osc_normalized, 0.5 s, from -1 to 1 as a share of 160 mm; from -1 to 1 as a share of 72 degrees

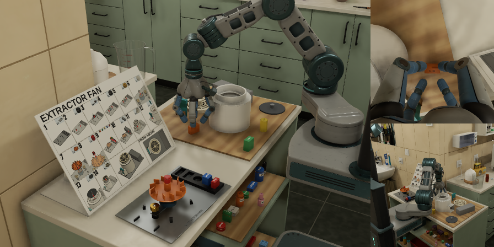R 527 79 63, 0 0 -100, 90 43 0, 41, tips 0 -30 157, 31 0 157, 0 30 157, -31 0 157. Base. Camera -175 1287 797, 46 -75 -47, -86 -51 -1

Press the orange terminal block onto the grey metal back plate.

[0.000, 0.001, -0.072, 0.000, 0.000, 0.000, 0.48, 0.000, 0.000, 0.000, 0.000, 0.000, 0.000, 0.000, 0.000, 0.000, 0.000, 0.000, 0.000, 0.000, 0.000, 0.000]
